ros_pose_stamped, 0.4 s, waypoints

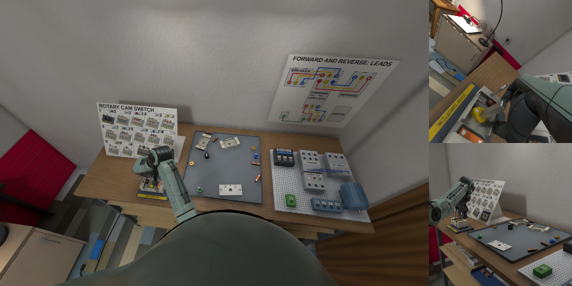R 437 418 34, 13 0 -99, -3 100 0, 1, tips 22 41 129, 25 69 131, 8 53 78, -14 50 70. Base. Camera 103 16 833, 60 13 -79, 21 -98 0
pose: {position: {x: 0.4370, y: 0.4176, z: 0.0342}, orientation: {x: -0.013, y: 0.998, z: 0.001, w: 0.063}}
gripper: {position: 0.0005}
thumb: {thumb_x: 0.0217, thumb_y: 0.0414, thumb_z: 0.1289}
index: {index_x: 0.0246, index_y: 0.0690, index_z: 0.1312}
middle: {middle_x: 0.0083, middle_y: 0.0532, middle_z: 0.0780}
ring: {ring_x: -0.0135, ring_y: 0.0504, ring_z: 0.0696}
base: {forward: 0.0000, left: 0.0000, turn_left: 0.000}

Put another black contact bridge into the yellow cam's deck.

pose: {position: {x: 0.4376, y: 0.4173, z: 0.0341}, orientation: {x: -0.013, y: 0.998, z: 0.001, w: 0.063}}
gripper: {position: 0.0072}
thumb: {thumb_x: 0.0221, thumb_y: 0.0350, thumb_z: 0.1289}
index: {index_x: 0.0237, index_y: 0.0760, index_z: 0.1311}
middle: {middle_x: 0.0083, middle_y: 0.0527, middle_z: 0.0785}
ring: {ring_x: -0.0135, ring_y: 0.0504, ring_z: 0.0706}
base: {forward: 0.0003, left: 0.0000, turn_left: 0.000}
